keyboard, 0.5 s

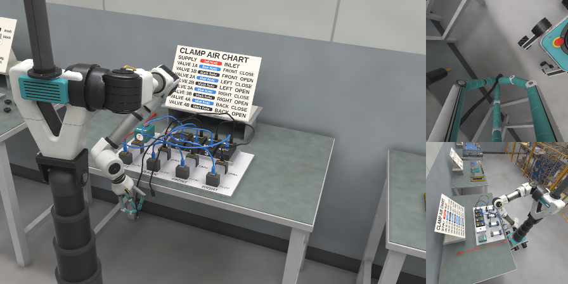R -265 1094 1386, 24 92 30, -96 27 -5, 7, tips 0 -10 200, 9 5 199, -8 4 200. Base. Camera 1803, 2 48 87, 100 -5 0

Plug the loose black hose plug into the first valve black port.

> x7 thumb 0 6 0 index 1 0 0 middle 1 0 0
